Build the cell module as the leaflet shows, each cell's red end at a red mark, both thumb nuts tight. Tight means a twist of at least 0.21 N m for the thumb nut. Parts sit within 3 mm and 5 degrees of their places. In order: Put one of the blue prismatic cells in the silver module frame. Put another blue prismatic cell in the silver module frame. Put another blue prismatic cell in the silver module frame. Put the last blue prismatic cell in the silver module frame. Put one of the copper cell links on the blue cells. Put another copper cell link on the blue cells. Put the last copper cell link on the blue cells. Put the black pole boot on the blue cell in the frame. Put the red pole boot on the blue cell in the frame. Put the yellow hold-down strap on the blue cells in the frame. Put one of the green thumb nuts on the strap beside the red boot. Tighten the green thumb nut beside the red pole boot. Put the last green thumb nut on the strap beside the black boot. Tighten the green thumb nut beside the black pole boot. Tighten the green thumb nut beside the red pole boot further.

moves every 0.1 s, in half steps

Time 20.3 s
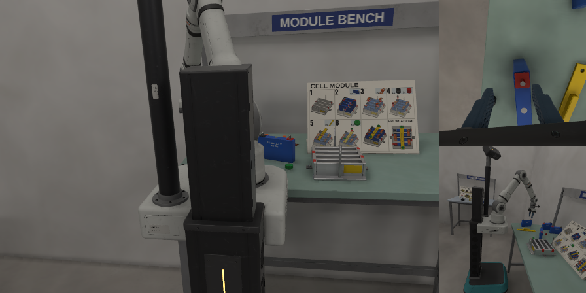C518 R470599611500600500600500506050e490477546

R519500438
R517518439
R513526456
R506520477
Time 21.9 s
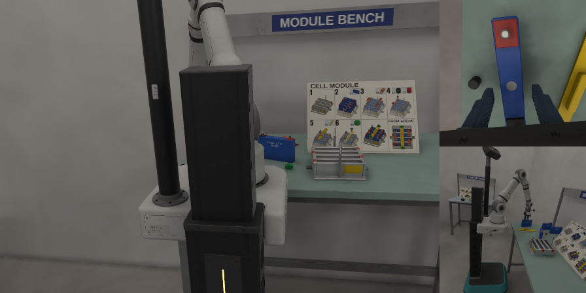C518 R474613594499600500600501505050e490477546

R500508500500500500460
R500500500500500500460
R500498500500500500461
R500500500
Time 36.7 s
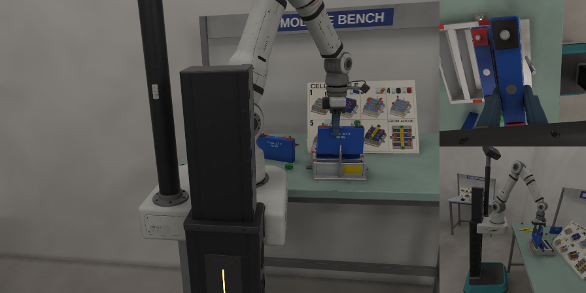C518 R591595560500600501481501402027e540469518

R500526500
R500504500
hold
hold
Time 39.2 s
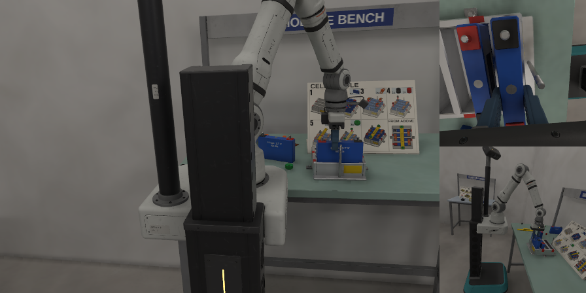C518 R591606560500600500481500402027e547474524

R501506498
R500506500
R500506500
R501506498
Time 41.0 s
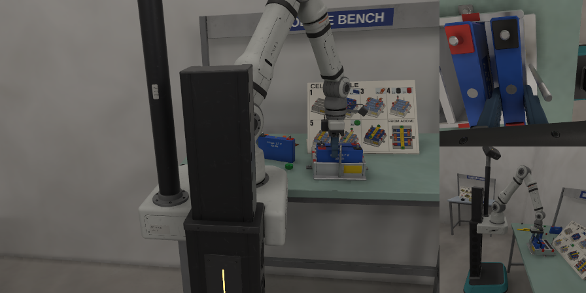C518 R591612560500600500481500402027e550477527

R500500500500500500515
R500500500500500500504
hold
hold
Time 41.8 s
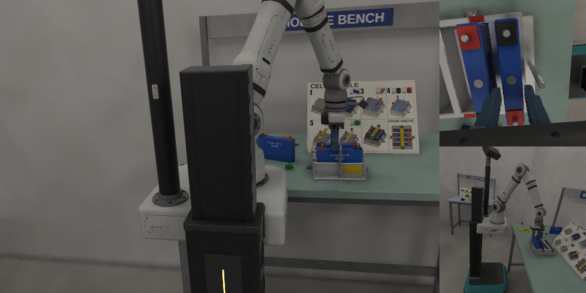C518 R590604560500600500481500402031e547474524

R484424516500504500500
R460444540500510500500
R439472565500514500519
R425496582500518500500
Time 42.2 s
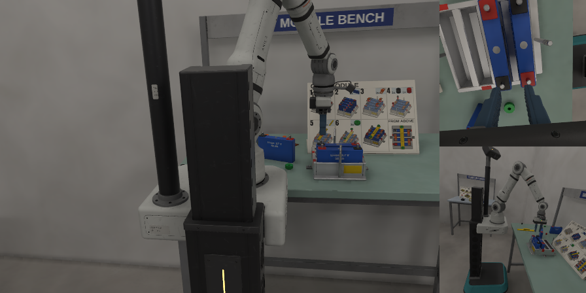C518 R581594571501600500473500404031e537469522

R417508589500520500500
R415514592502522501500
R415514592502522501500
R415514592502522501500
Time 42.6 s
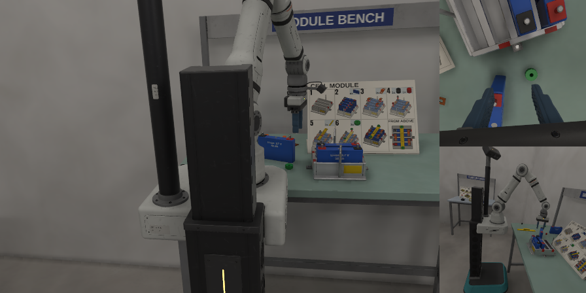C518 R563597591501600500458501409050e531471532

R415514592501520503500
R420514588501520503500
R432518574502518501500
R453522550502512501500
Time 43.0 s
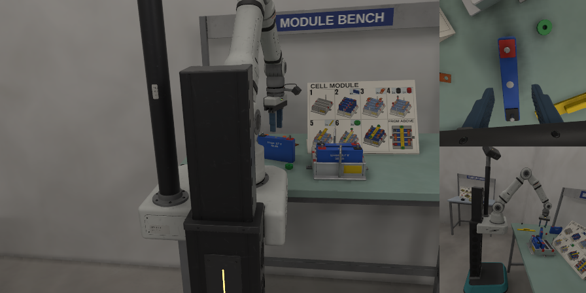C518 R547600608501600500446500416050e525476543

R474520528502506501500
R490512510
R498504503
hold
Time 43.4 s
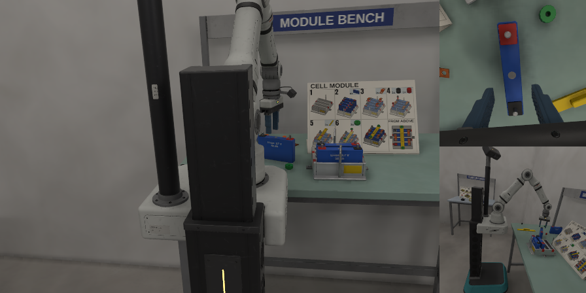C518 R545602610500600500445500417050e525478547

hold
R500522500
R500544500
R500554500500502500500
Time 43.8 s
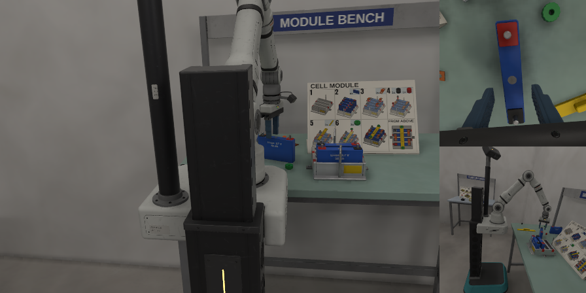C518 R545607610500600500445500417050e525480549

R498548499500502500460
R499528497500500500460
R499510497500500500460
R500502500500500500460
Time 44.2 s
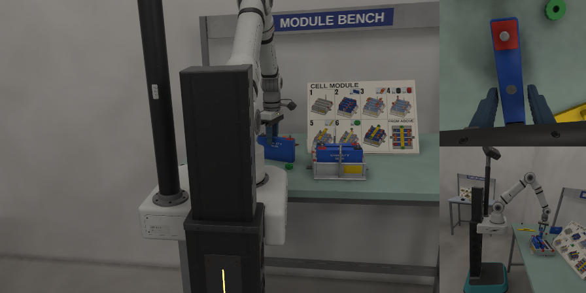C518 R544614610500600500444500417039e527483553

R500500500500500500461
R500500500
hold
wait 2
R500470500
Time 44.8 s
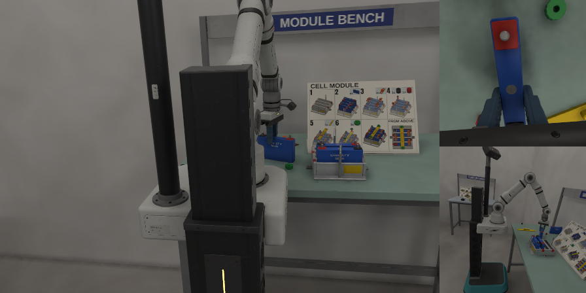C518 R544614610500600500444500417027e527483553

R503436499
R518400495501496498500
R533378487501492498500
R562384480501486498500
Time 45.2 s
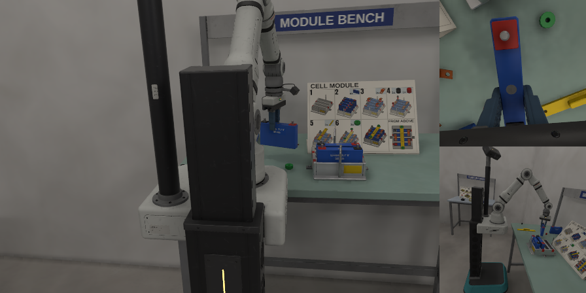C518 R548596609500600500446500416027e525475543

R590404472501480498500
R611434465498476499500
R621452462498474499500
R625462460501474498500
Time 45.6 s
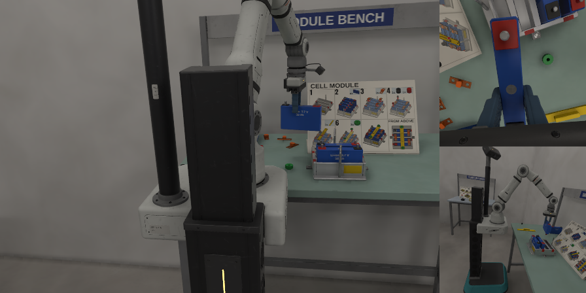C518 R570581602499600500461500408027e531472534

R625468460501474498500
R612490461499476497500
R594518470499478497500
R559550482500486500500
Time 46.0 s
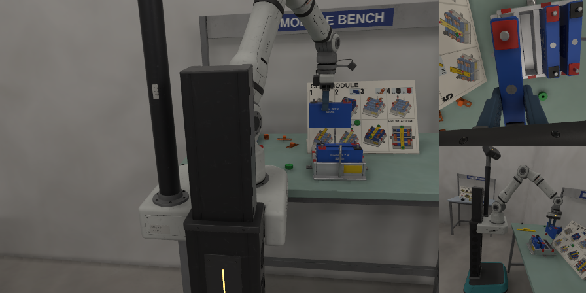C518 R593580594500600500479500402027e541475532

R527570492
R507572497499498497500
R501556498
R498528499
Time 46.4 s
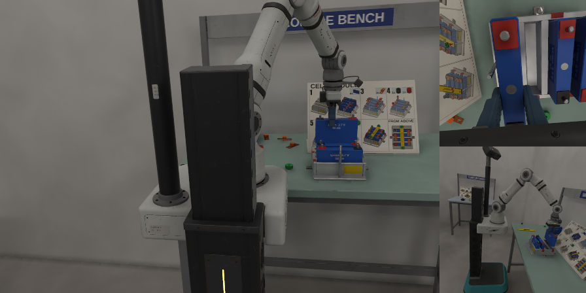C518 R597596593500600500482500402027e548480537

hold
R500494500
hold
hold
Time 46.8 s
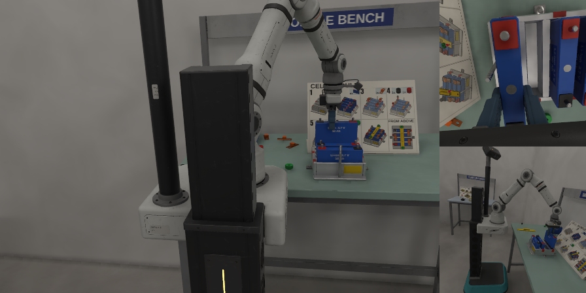C518 R597597593500600500481500402027e548481538

R500496500500500500500
R498500499501502503500
R500502500
R501504498501500503500
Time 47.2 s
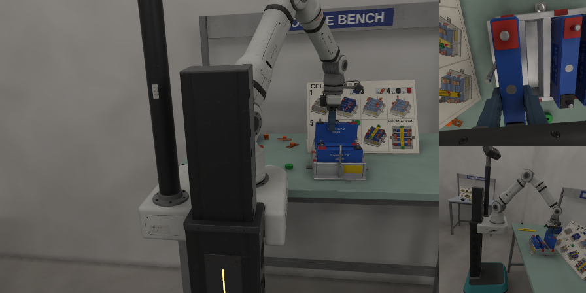C518 R597598593498600501481500402027e549482538

R500504500
R498504499
R501502498
R501500498499500497500
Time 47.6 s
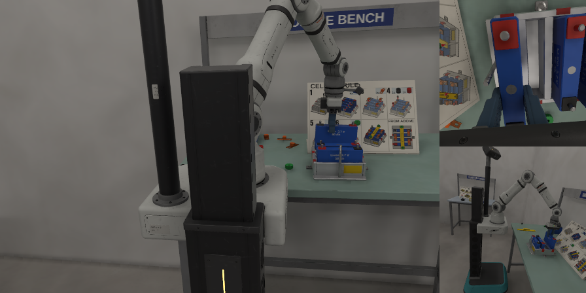C518 R597601593497600501481500402027e550483539

R503500499
R500500500499500497500
R498500499
R498500499499500497500
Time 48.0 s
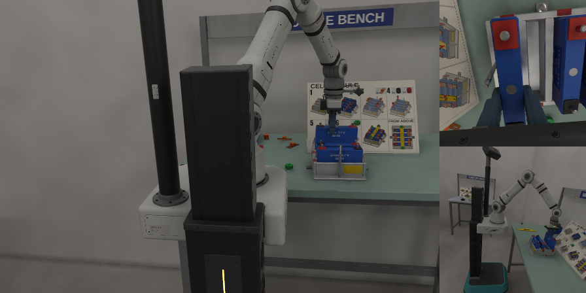C518 R597602593498600500481500402027e550483539

R498500499499500497500
R498502499
R498502499499500497500
R500504500
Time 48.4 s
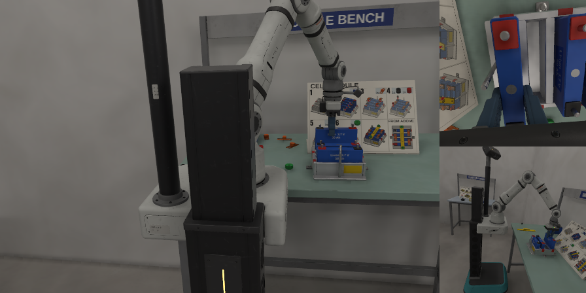C518 R597604593500600500481500402027e550484540

R500504500
R501504498501500498500
R501504498
R498504499
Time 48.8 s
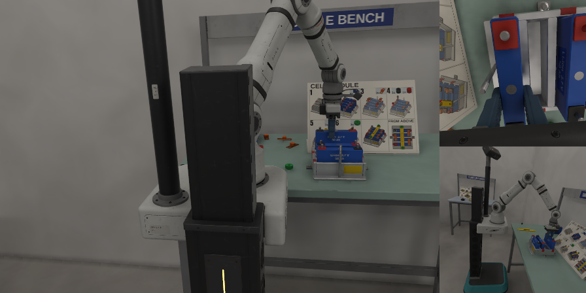C518 R597606593500600500481500402027e551484541

R500506500
R500506500
R500504500
R500504500
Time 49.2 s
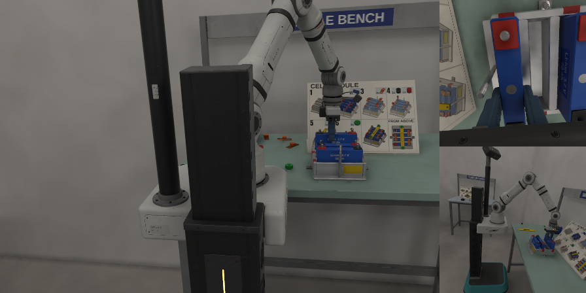C518 R597608593500600500481500402027e552486542

R498506499
R498506499
R500506500
R501504498
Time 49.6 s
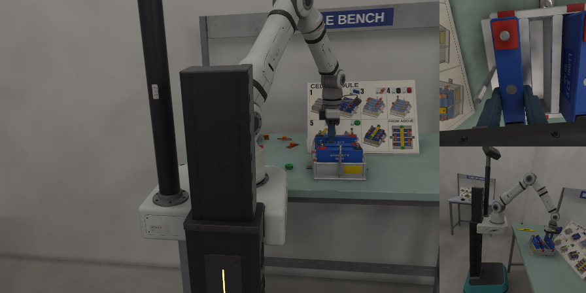C518 R597611593500600500481500402027e553487543

R501504498
R498504499
R498502499
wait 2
R500494500
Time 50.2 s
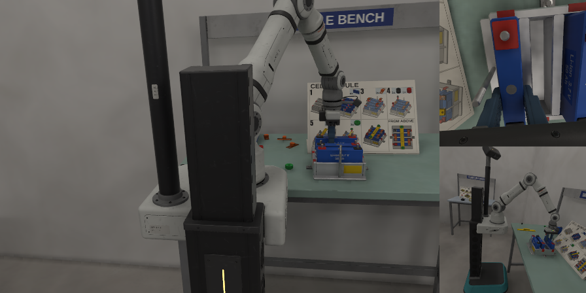C518 R597612593500600500481500402027e553487543

hold
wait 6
R498498499500500500515
R498498499500500500504
hold
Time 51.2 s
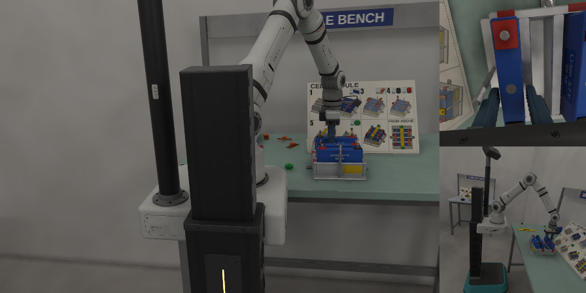C518 R597612593500600500481500402039e553487543

hold
hold
hold
R500496500
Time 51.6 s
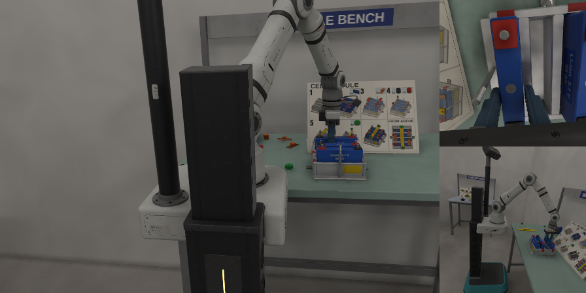C518 R597612593500600500481500402031e553487543

R501472498
R500446500
R495422507500496500500
R483416518500490500500
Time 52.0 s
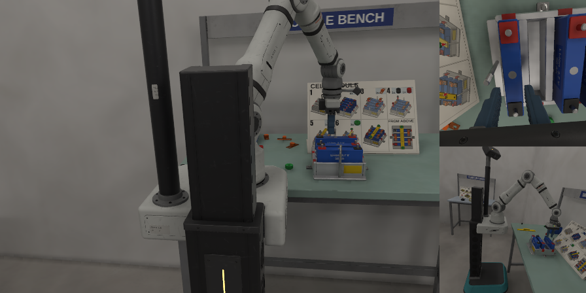C518 R596599594500600500483500401031e550483540

R457436548500472500500
R432464574500456500519
R418488594500446500500
R415500599500442500500
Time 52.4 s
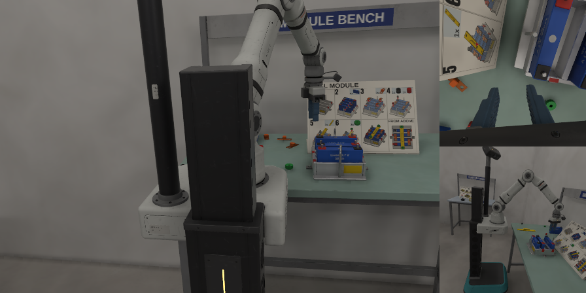C518 R581592610500600500517500401040e541481543

R415504599500440500500
R415504599500440500500
R415504602500442500500
R414504601502442501500
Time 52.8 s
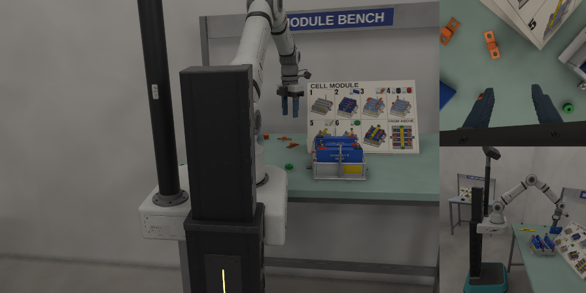C518 R565593629501600500553500415050e534487555

R414506601501440503500
R414504601502440501500
R414504601502442501500
R413506598500442500500
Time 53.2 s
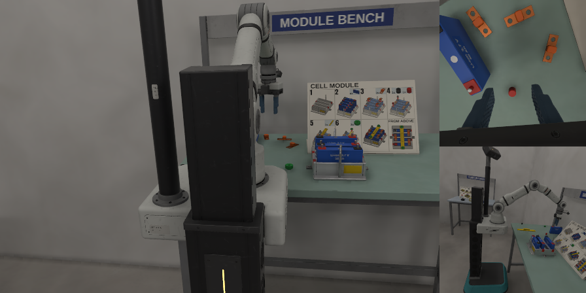C518 R544594653500600500587500451050e526498568

R418514591500444500500
R430526581502452501500
R455538552502470501500
R480540522502486501500
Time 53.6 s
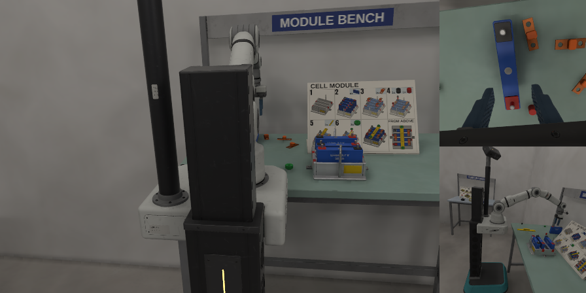C518 R531600668500600499598500480050e519513580

R495524507
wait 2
R501500498
hold
R500504500
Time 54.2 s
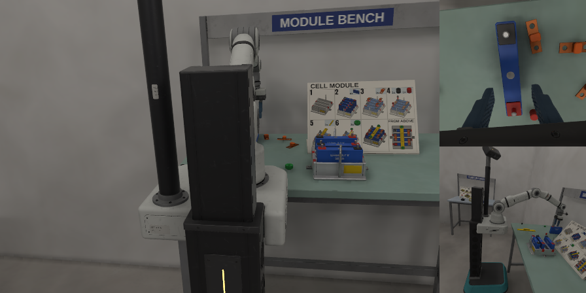C518 R531602668499600500598501480050e519515581

R500524500
R499546502
R499554502
R498546499500500500460
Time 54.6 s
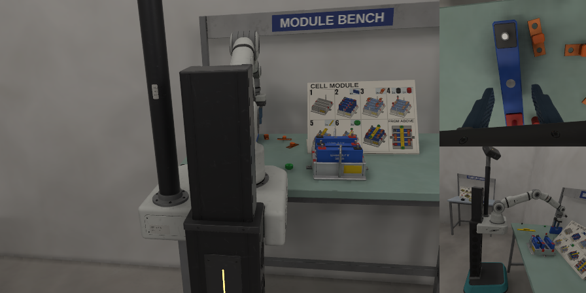C518 R531611668499600500598501480050e519519583

R499526497501500498460
R500508500501500498460
hold
R500500500500500500460
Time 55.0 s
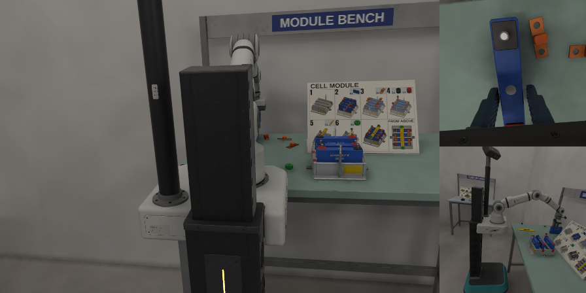C518 R531614668500600500598500480032e519520583

hold
hold
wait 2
R498472499
R499446497500502500500
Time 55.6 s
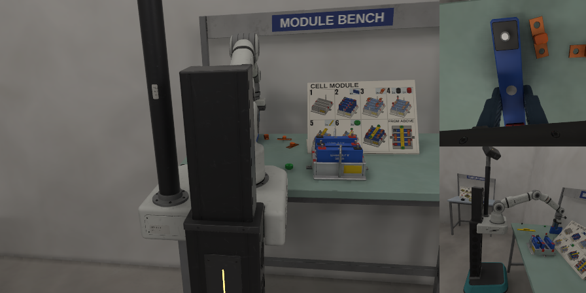C518 R531613668500600499598500480027e519520583

R505424489502506501500
R514420469502514501500
R533434438501528498500
R548452409501542498500
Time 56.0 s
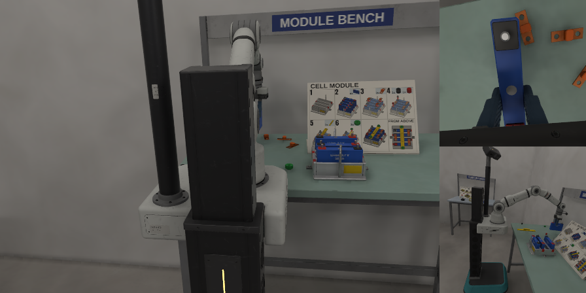C518 R534599661500600500595500469027e520507576

R553460391500548500500
R555460388500548500500
R555460388500550500500
R555458388500550500500
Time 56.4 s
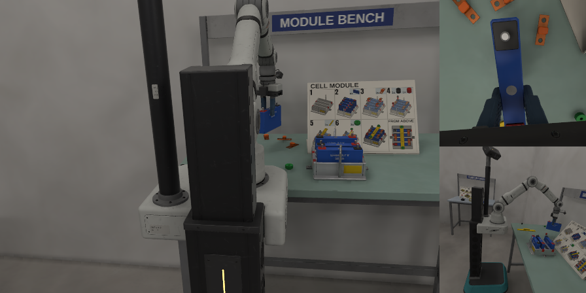C518 R546593638500600500577500437027e525488560

R555458388500550500500
R556460390501550498500
R562462395501550498500
R570460398500550500500
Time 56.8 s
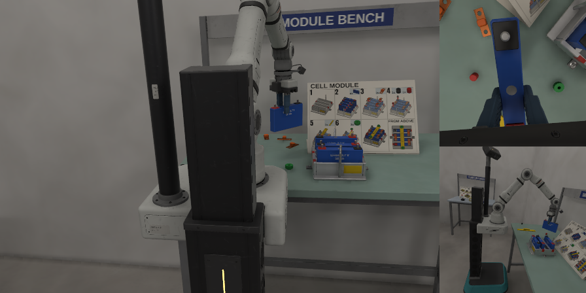C518 R558585615500600500548500412027e528476542

R578460403500550500500
R584460410500550500500
R589462416499550497500
R595464425499548497500
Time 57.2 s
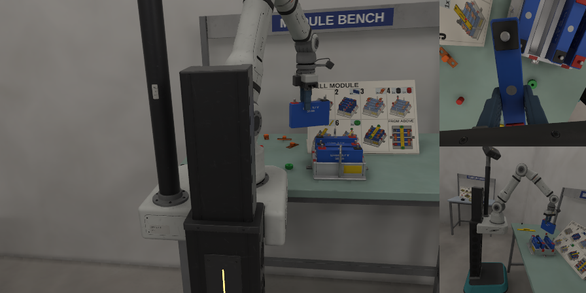C518 R576578595500600500512500401027e532470529

R594470434501544498500
R585482444500540500500
R560516461498528499500
R535550481499514497500
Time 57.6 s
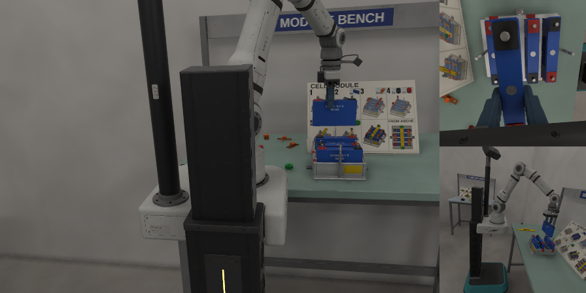C518 R593576583500600500484500401027e538470525

R513572495
R506576499500502500500
R500568500
R500552500
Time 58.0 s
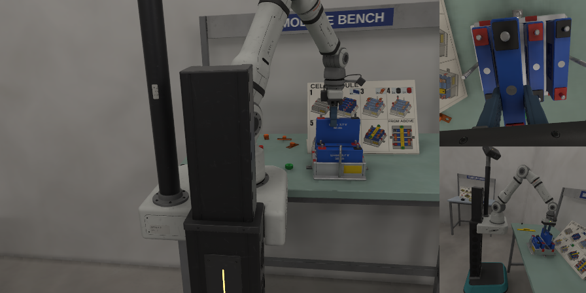C518 R595593582500600500481500402027e545475530

R500524500
hold
hold
R498494499
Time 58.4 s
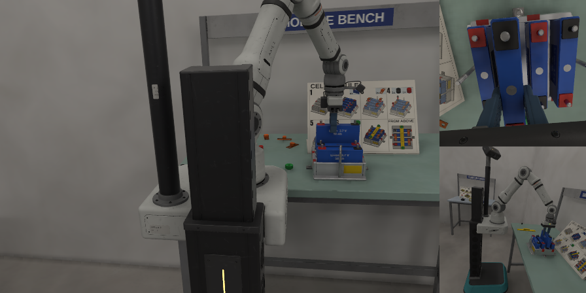C518 R595597582500600500481500402027e546477532

hold
R498500499
R498502499500500500500
R498504499
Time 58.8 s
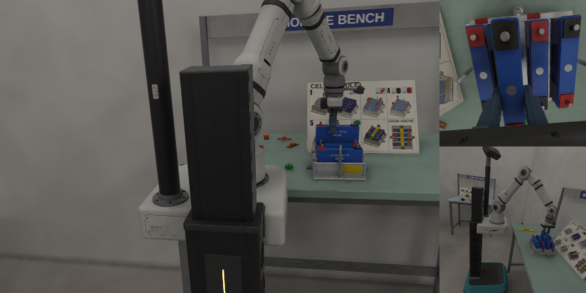C518 R595598582499600500481500402027e547477532

R501504498501500503500
R499506497
R501506498
R500504500
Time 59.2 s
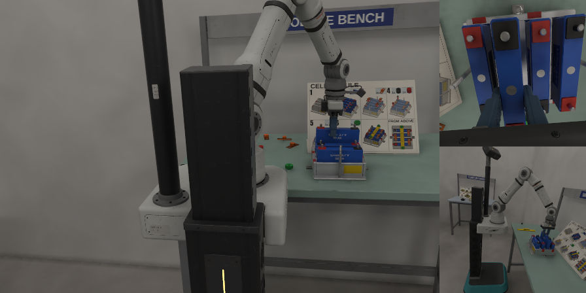C518 R595600582498600500481500402027e548478533

R500500500
R501498498499500497500
R501498498
R498500499499500497500
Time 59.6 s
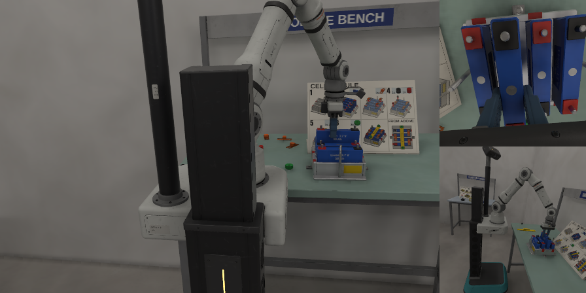C518 R595602582499600500481500402027e549479534

R497500501499500497500
R498502499499500497500
R500502500499500497500
R500504500
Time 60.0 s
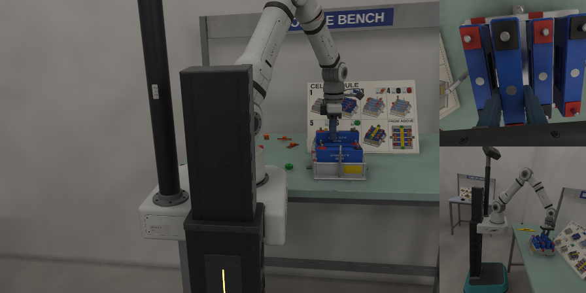C518 R595604582500600500481500402027e549479534

R500502500499500497500
R499504497
R499504497
R499506497
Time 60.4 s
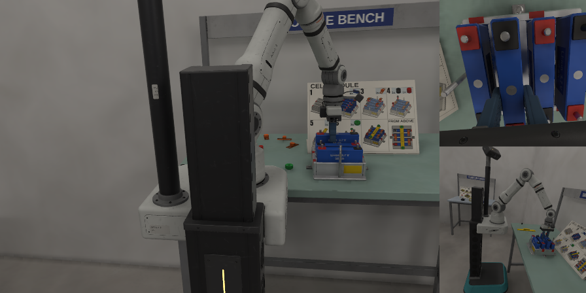C518 R595606582501600499481500402027e549480535

R500506500
R498506499
R498504499
R499504497
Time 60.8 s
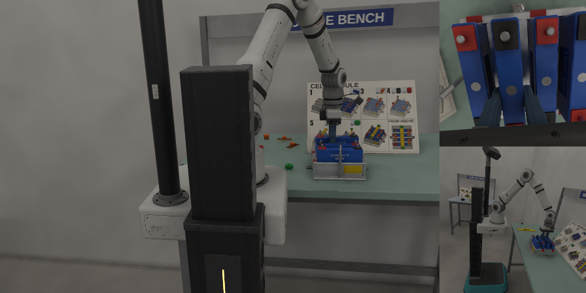C518 R595608582501600500481500402027e550481536

R500506500
R500506500
R500504500
R499504497
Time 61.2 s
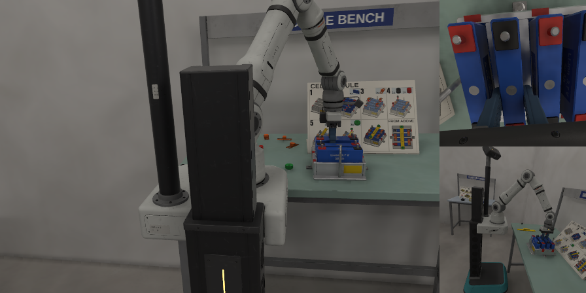C518 R595611582501600499481500402027e551482537

R499504497
R499506497
R500504500
R498502499
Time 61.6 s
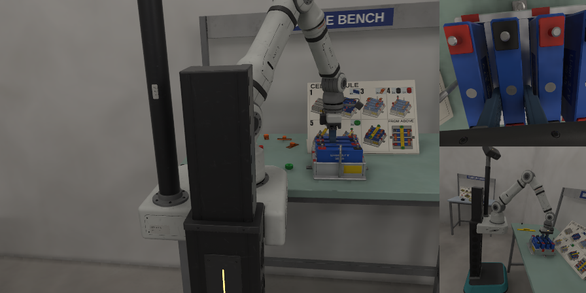C518 R595612582501600500481500402027e552483538

hold
hold
R500494500
hold
hold
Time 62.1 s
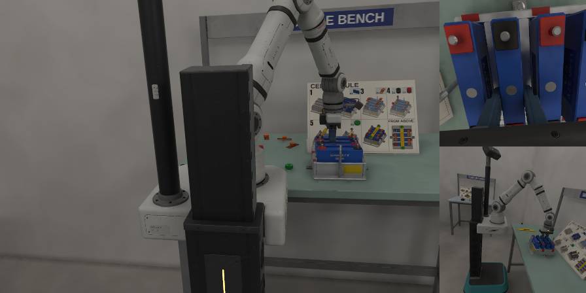C518 R595612582501600499481500402027e552483538

hold
R500500500500500500515
R500500500500500500504
hold
hold
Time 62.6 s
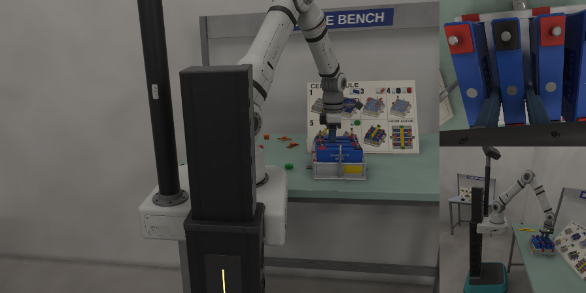C518 R595612582501600500481500402031e552483538

R501492498
R501470498
R500442500
R499410502
